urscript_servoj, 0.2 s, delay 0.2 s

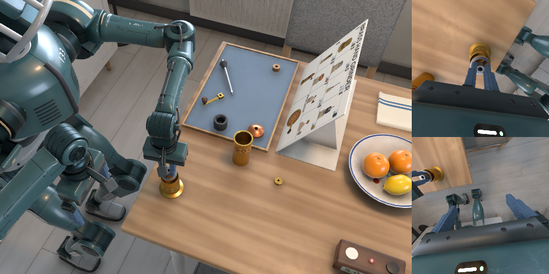R joints 107 60 -79 123 -68 107 -112, 340 -230 1020, 0 0 -100, 0 -100 0, 110. L joints 89 12 -92 93 89 -88 -3, 424 -17 855, 0 0 -100, -99 -12 0, 17. Torso joints 305. Base. Camera 727 -552 1843, -20 56 -81, 94 33 0
servoj([1.8743, 1.0403, -1.3740, 2.1471, -1.1788, 1.8610, -1.9612]) # right
rq_move(0) # right
servoj([1.5558, 0.2141, -1.6061, 1.6240, 1.5554, -1.5371, -0.0445]) # left
rq_move(217) # left
set_torso([0.305])
set_base([0.000, 0.000, 0.0000])

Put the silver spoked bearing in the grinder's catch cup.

servoj([1.5365, 0.2088, -1.6232, 1.6186, 1.5273, -1.5194, -0.0427]) # left
rq_move(237) # left
set_base([0.000, 0.000, -0.0001])
